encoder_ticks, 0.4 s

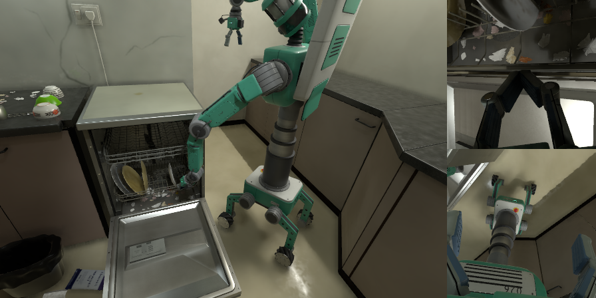R joints 165 -4 38 92 -7 -74 40, 400 -34 964, 0 0 -100, 0 -100 0, 116. L joints 51 16 23 49 -10 32 -47, 474 369 151, 60 6 -80, -36 -87 -33, 0. Torso joints 230. Base. Camera -344 1086 1103, 49 -70 -52, -81 -59 5
3925,2005,2481,3092,1973,1205,2499,116,2629,2229,2310,2608,1931,2408,1515,0,230,0,0,2048

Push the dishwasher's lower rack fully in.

3925,2005,2481,3091,1973,1205,2498,116,2627,2222,2310,2596,1935,2400,1513,0,230,0,0,2048
